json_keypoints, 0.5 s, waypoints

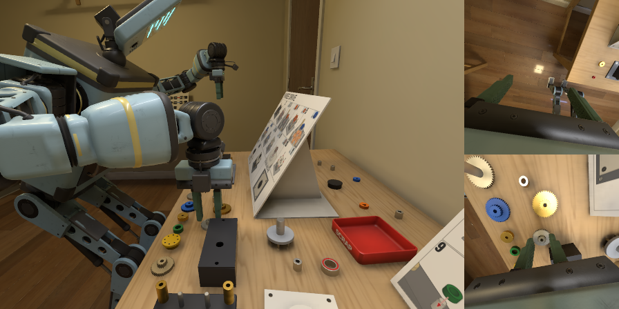R 485 -348 28, 0 0 -100, 100 -2 0, 30. L 448 363 248, 0 0 -100, 0 -100 0, 110. Base. Camera 570 -757 297, -6 95 -30, 100 5 -5
{"right": {"points": [484.9, -347.7, 148.2, 459.9, -347.1, 28.2, 509.9, -348.2, 28.2]}, "left": {"points": [447.6, 362.9, 367.6, 447.5, 297.7, 247.7, 447.6, 427.7, 247.5]}, "base": [0.0, 0.0, 0.000]}

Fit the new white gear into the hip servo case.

{"right": {"points": [484.9, -348.3, 140.6, 459.8, -346.7, 20.7, 509.7, -349.8, 20.6]}, "base": [0.0, 0.0, -0.001]}
